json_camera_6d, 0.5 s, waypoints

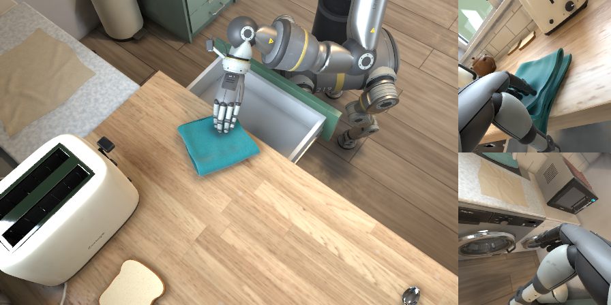R -137 -587 931, 3 43 90, -100 10 -1, 81, tips 13 -10 103, 18 89 104, 3 89 105, -11 90 102, -24 88 86. L -15 -96 903, -3 60 80, 29 -76 58, 81, tips 13 10 103, 17 -79 107, 4 -89 105, -11 -89 102, -23 -87 86. Camera 1696, -4 -43 -90
{"right": {"position": [-0.137, -0.587, 0.931], "rotation": [0.094, 0.895, -0.435, -0.995, 0.098, -0.013], "gripper": 0.081, "thumb": [0.013, -0.010, 0.103], "index": [0.018, 0.089, 0.104], "middle": [0.003, 0.089, 0.105], "ring": [-0.011, 0.090, 0.102], "little": [-0.024, 0.088, 0.086]}, "left": {"position": [-0.015, -0.096, 0.903], "rotation": [-0.956, -0.250, 0.152, 0.291, -0.758, 0.584], "gripper": 0.081, "thumb": [0.013, 0.010, 0.103], "index": [0.017, -0.079, 0.107], "middle": [0.004, -0.089, 0.105], "ring": [-0.011, -0.089, 0.102], "little": [-0.023, -0.087, 0.086]}}

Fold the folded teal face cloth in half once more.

{"right": {"position": [-0.138, -0.587, 0.932], "rotation": [0.095, 0.896, -0.434, -0.995, 0.101, -0.007], "gripper": 0.081, "thumb": [0.013, -0.010, 0.103], "index": [0.018, 0.089, 0.104], "middle": [0.003, 0.089, 0.105], "ring": [-0.011, 0.090, 0.102], "little": [-0.024, 0.088, 0.086]}, "left": {"position": [-0.019, -0.079, 0.897], "rotation": [-0.956, -0.249, 0.152, 0.291, -0.761, 0.580], "gripper": 0.080, "thumb": [0.013, 0.010, 0.103], "index": [0.018, -0.078, 0.106], "middle": [0.003, -0.089, 0.105], "ring": [-0.011, -0.089, 0.102], "little": [-0.023, -0.087, 0.086]}}
